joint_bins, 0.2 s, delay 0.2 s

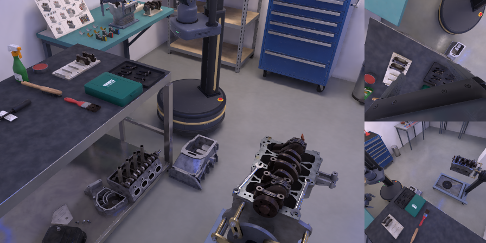R joints -15 50 39 0 91 -64, 639 151 1094, 0 0 -100, -98 19 0, 110. Torso joints 530. Base. Camera 1197 2251 1864, -36 -72 -60, -90 43 2

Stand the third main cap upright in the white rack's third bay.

128 128 127 128 128 128 254 128 91 146 125
